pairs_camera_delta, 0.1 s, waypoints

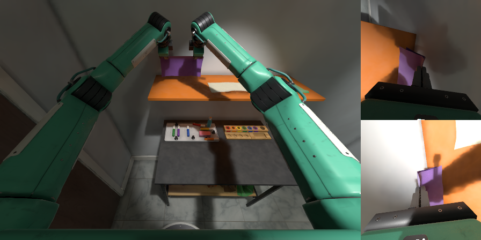R 87 -364 684, 0 3 100, 0 100 -3, 2. L -82 -365 686, 1 4 100, 0 -100 4, 2. Base. Head 0 43. Camera 770, 0 -73 -68

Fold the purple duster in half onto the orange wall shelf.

R: position x=+2 y=+1 z=+2 rotation rx=-0.1 ry=+0.2 rz=+0.1 grip=+1 | L: position x=-2 y=+1 z=+3 rotation rx=-0.1 ry=-0.2 rz=+0.0 grip=-2 | base forward=+0 left=+1 turn_left=+0.0 | head pan=+0.2 tilt=+0.0
